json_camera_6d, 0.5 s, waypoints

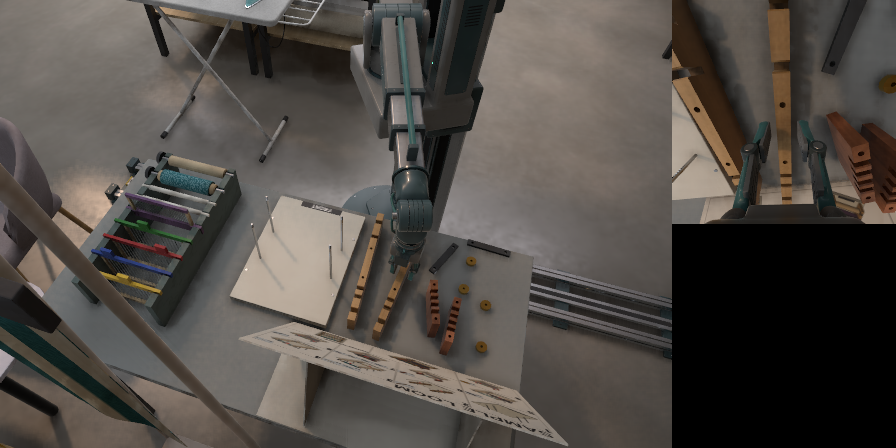R 168 116 1208, 1 59 81, 91 33 -25, 34. Base. Camera 1109, -1 -59 -81
{"arm": {"position": [0.168, 0.116, 1.208], "rotation": [0.415, -0.737, 0.532, 0.910, 0.332, -0.250], "gripper": 0.034}, "base": [0.000, 0.000, 0.000]}

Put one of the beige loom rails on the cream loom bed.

{"arm": {"position": [0.168, 0.125, 1.219], "rotation": [0.416, -0.737, 0.533, 0.910, 0.332, -0.250], "gripper": 0.034}, "base": [0.000, 0.000, 0.000]}
